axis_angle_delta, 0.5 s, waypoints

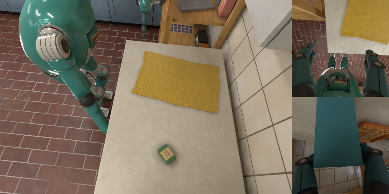R 462 -399 393, 75 28 -60, -34 94 1, 54, tips 0 -39 145, 12 32 147, -12 32 147. L 439 -7 1040, 0 0 -100, 0 -100 0, 126, tips 0 75 145, 12 -74 147, -12 -74 147. Camera 490 -718 1598, -1 47 -88, 99 9 4

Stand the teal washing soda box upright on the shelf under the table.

right position: -0.4 0.0 -0.5; rotation: 0.23 0.97 -0.10 0.6; gripper: 6.4; thumb: 0.0 -0.6 0.0; index: 0.0 0.5 0.0; middle: 0.0 0.4 0.0
left position: 0.1 0.0 0.0
